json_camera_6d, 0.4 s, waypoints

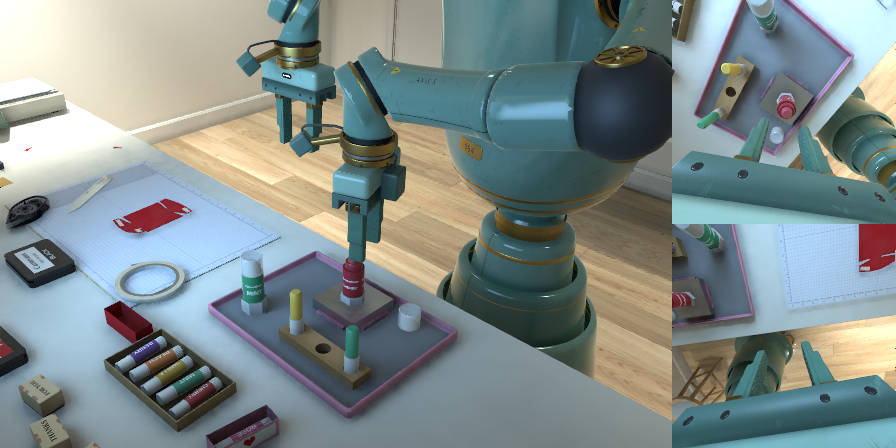R -58 -133 1011, -1 87 49, -76 -32 56, 48. L 38 24 844, -1 87 50, 42 -45 79, 42. Camera 1297, 1 -87 -50
{"right": {"position": [-0.058, -0.133, 1.011], "rotation": [-0.646, 0.367, -0.669, -0.763, -0.323, 0.560], "gripper": 0.048}, "left": {"position": [0.038, 0.024, 0.844], "rotation": [-0.906, -0.219, 0.364, 0.424, -0.451, 0.785], "gripper": 0.042}}

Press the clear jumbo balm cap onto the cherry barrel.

{"right": {"position": [-0.057, -0.133, 1.011], "rotation": [-0.647, 0.367, -0.669, -0.763, -0.324, 0.560], "gripper": 0.048}, "left": {"position": [0.092, 0.040, 0.825], "rotation": [-1.000, -0.020, 0.019, 0.027, -0.500, 0.866], "gripper": 0.042}}
